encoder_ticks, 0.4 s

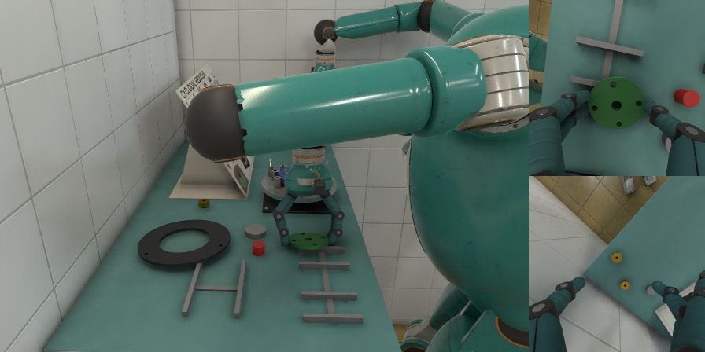R joints 89 86 -78 98 99 -80 -40, 473 -386 123, 0 0 -100, 31 95 0, 118, tips 0 -54 145, 12 105 127, -12 58 146. L joints 83 56 -82 131 -100 89 128, 293 163 20, -11 17 -98, 83 56 1, 75, tips 0 46 146, 12 -44 147, -12 -48 147. Torso joints 462. Base. Camera 41 829 452, 43 -81 -39, -89 -46 0
3056,3029,1156,3166,3173,1139,1589,118,0,-54,145,12,105,127,-12,58,146,2990,2680,1112,3539,916,3064,3506,75,0,46,146,12,-44,147,-12,-48,147,462,0,0,2048

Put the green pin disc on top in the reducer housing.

3055,3029,1156,3167,3173,1139,1589,118,0,-53,145,12,106,126,-12,58,146,3026,2691,1124,3555,956,3075,3517,58,0,31,145,12,-27,145,-12,-37,146,462,0,0,2048
